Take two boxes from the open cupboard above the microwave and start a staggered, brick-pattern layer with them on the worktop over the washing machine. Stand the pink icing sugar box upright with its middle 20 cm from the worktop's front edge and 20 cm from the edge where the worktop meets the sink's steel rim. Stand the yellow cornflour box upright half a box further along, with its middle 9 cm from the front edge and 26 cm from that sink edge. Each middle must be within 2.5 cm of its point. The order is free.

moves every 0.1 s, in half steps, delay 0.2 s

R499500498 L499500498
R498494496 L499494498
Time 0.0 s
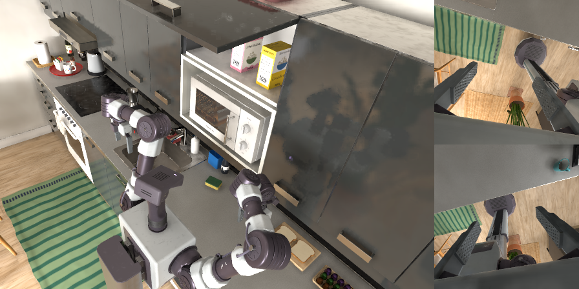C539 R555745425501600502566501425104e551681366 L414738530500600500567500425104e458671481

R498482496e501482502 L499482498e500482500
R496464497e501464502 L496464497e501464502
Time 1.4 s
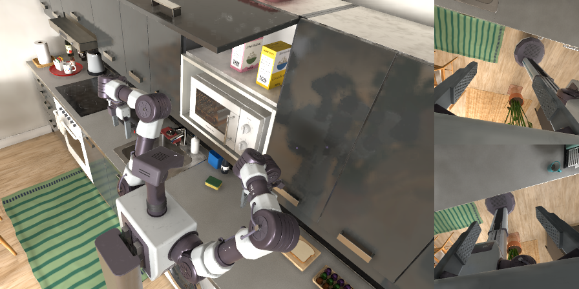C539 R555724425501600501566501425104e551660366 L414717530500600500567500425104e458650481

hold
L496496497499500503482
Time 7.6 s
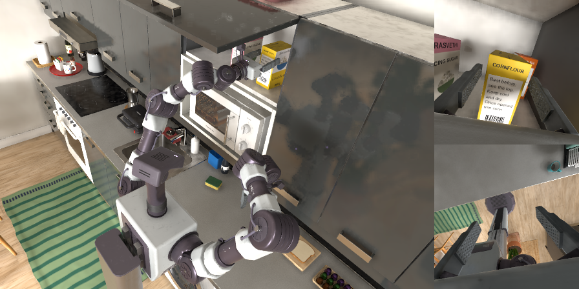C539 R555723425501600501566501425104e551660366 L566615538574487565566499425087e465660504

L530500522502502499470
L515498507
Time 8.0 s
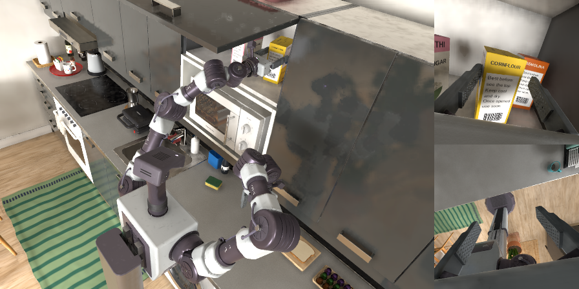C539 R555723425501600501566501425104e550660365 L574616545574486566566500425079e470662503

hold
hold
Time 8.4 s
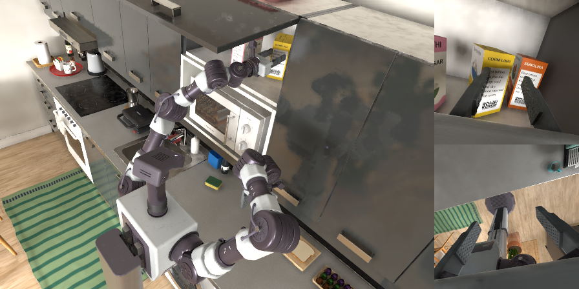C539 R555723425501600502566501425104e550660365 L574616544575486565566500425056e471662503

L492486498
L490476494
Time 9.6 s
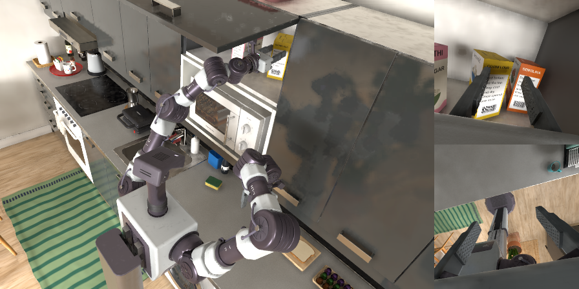C539 R555723425501600501566501425104e550660365 L573612544575486565566500425056e472661499

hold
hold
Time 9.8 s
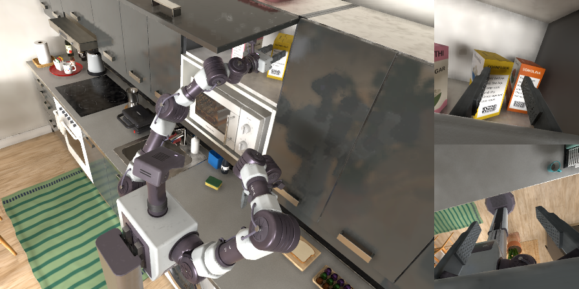C539 R555723425501600502566501425104e550660365 L573612544575486565566500425056e472661500

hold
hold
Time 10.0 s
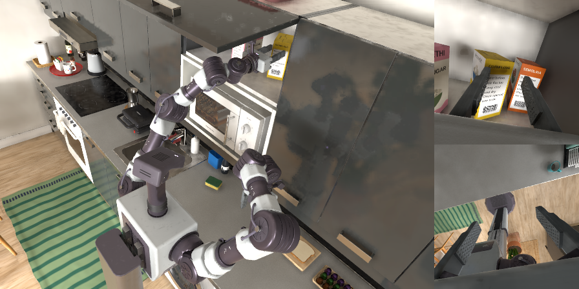C539 R555723425501600502566501425104e550660365 L573612545575486565566500425056e471661500

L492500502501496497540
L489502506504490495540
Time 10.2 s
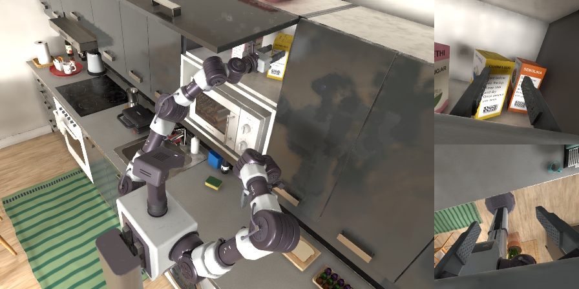C539 R555723425501600501566501425104e550660365 L573612545575486565566500425056e471661500

L487506509509484491540
L486508512510482490538
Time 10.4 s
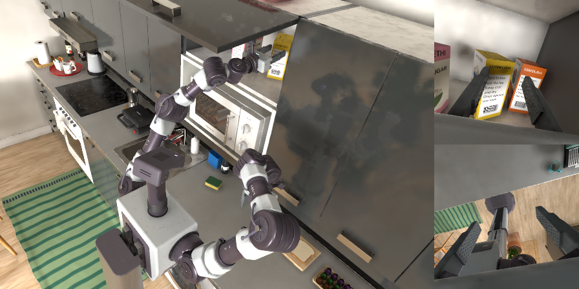C539 R555723425501600501566501425104e550660365 L572612545573484567568500427066e471661501

L487508514510482490500
L490508519510484490500
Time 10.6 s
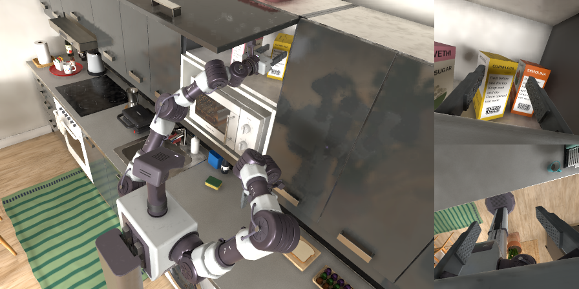C539 R555723425501600502566501425104e550660365 L571613546568479571572500431084e471662502

L502506524508488493500
L514506534
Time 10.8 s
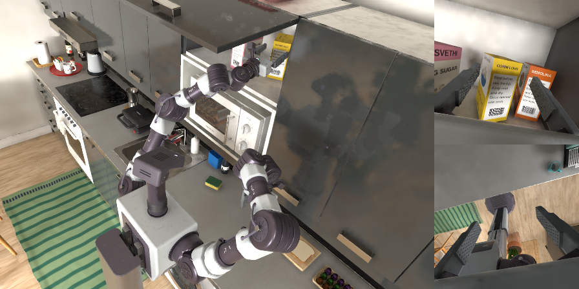C539 R555723425501600501566501425104e550660365 L571614548563475573576500435102e471663504

L527500545
L533498553e548520488
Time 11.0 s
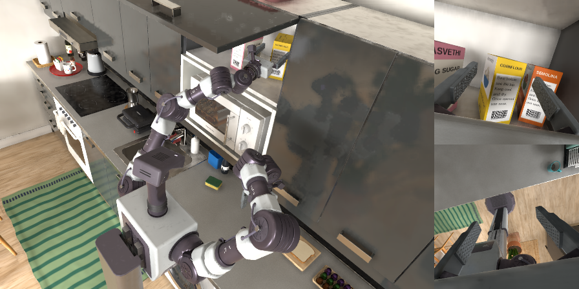C539 R555723425501600501566501425104e550660365 L572615551561473575578500437104e473664504

L535498556e556522481
L530498550501500497500
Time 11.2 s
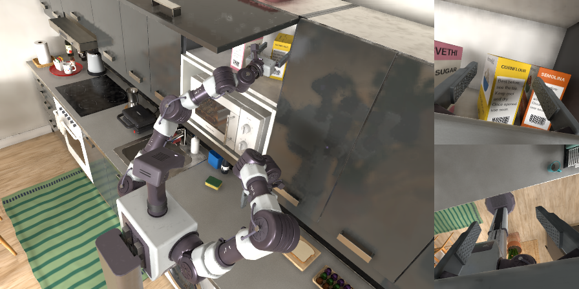C539 R555723425501600501566501425104e550660365 L575615555561473575578500437104e475665504

L522498540
L515496531502500499486
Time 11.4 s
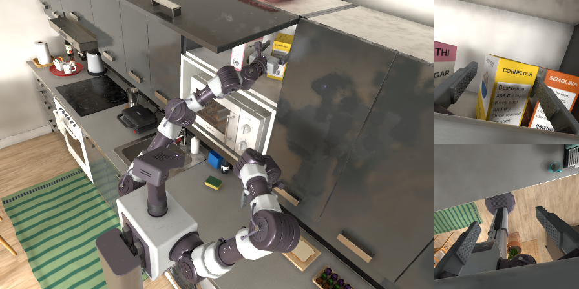C539 R555723425501600501566501425104e550660365 L578615561561473575578500437104e480667502

L500496521
L487500514500500500460
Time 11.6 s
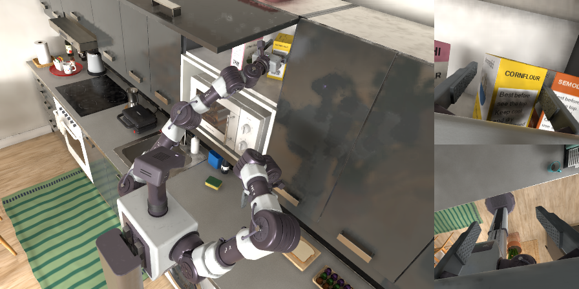C539 R555724425501600501566501425104e550660365 L581614565560473575578499437104e485669500

L481500511499498498460
L482502510499498498464
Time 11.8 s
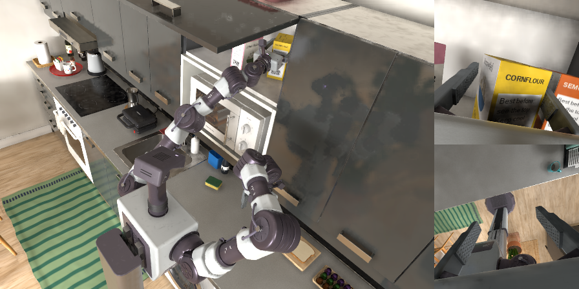C539 R555724425501600502566501425104e550660365 L582614566561473575578500437092e488671499

hold
hold
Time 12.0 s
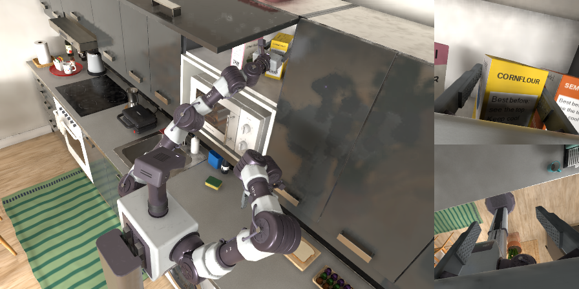C539 R555723425501600502566501425104e550660365 L581614567560472575578499438082e488671499

hold
L498502496
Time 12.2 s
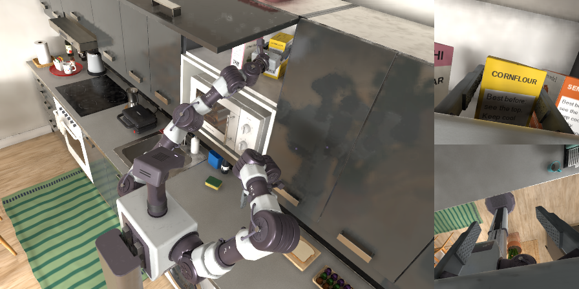C539 R555723425501600501566501425104e550660365 L580614568559472576578499438072e488671499

L496496493
L492490489
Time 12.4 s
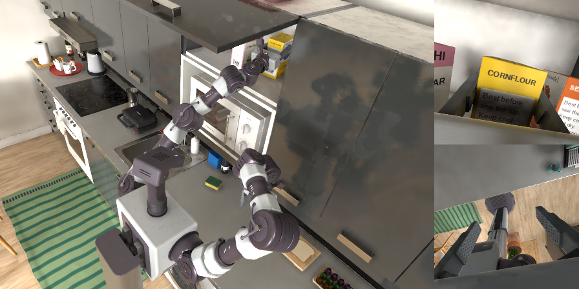C539 R555723425501600501566501425104e550660365 L580614568559472576579499438070e488671499

L487482484
L484476479
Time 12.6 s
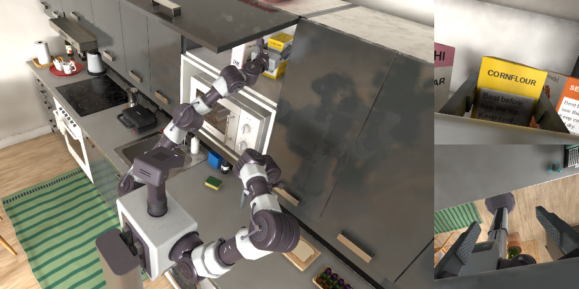C539 R555723425501600501566501425104e550660365 L580614568559472576579499438070e488671499

L481476481
L483484486504500498500
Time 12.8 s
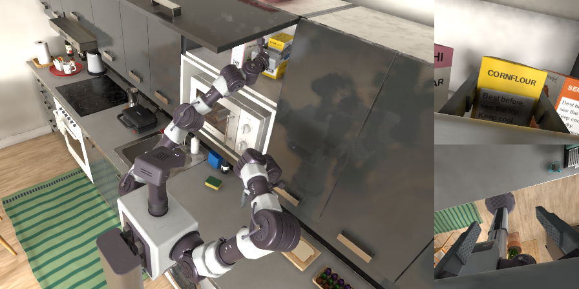C539 R555724426500600501566501425104e550660365 L580613567560474575578499437070e488670497

L488488495
L491494500
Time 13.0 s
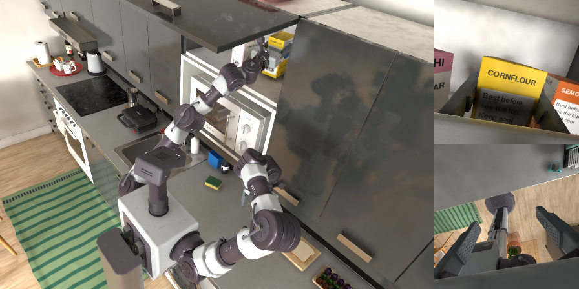C539 R555723425501600501566501425104e550660365 L579611565560474575578499437070e487669496

L494498501
L491496496501504497500
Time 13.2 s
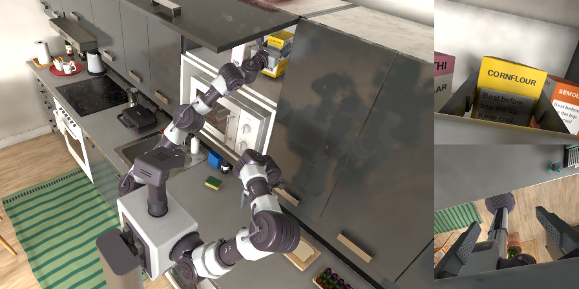C539 R555723425501600502566501425104e550660365 L579610565560473575578500437070e488669496

L482490487501510497500
L470484473502522499500
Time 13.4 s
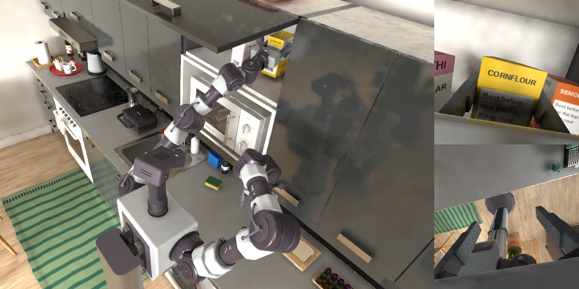C539 R555724425501600501566501425104e550660365 L579611566561473575578499437070e488669496

L457478459500534500500
L448474446500544500500e403486564
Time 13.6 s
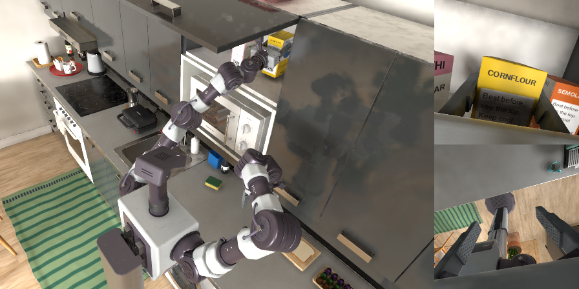C539 R556724425500600501566501425104e550660365 L578610563565474571574499432070e481667502

L444474435500552500500e400496564
L440476428502558499500e402510567
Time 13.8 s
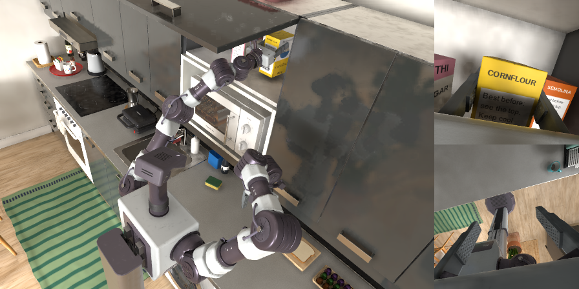C539 R555724425500600501566501425104e550660365 L575609560572474565567499425070e476666505

L435478426503560496500e410524569
L430484426504560495500e417534566
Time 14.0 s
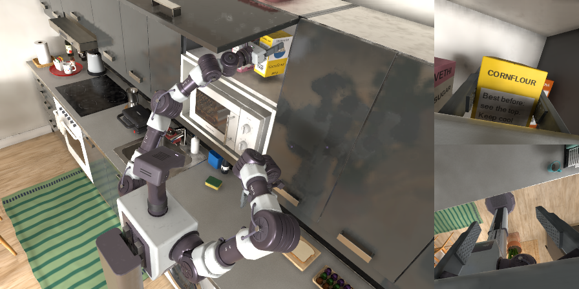C539 R554723425501600502566501425104e550660365 L568606552585475546548499412070e460665514

L425490425504562495500
L419496423503562496500
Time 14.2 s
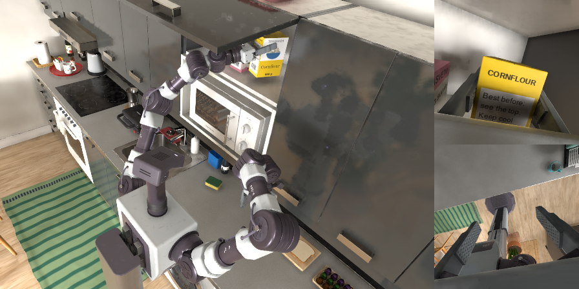C539 R555723425501600502566501425104e550660365 L562605545592474528529499404070e451668521

L416496421502560495500
L416500421502560495500
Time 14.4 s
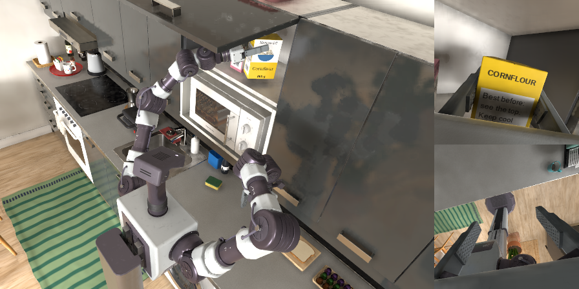C539 R555723426501600501566501425104e550660365 L557606540596474513514499401070e447670524

L415504423500560496500
L415512432501560497500
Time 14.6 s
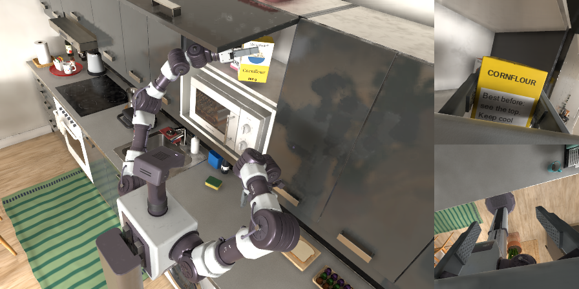C539 R555723426501600501566501425104e550660365 L547606531596473489489499401070e440677531

L414520435499562498500
L415532440499560498500e487560539
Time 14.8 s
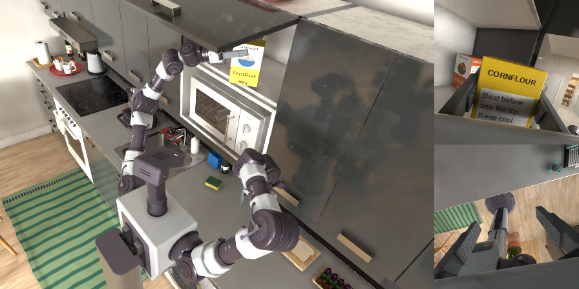C539 R555723425501600501566501425104e550660365 L538608524592473470469499405070e438681534

L413548440499560498500
L415572448501558497500
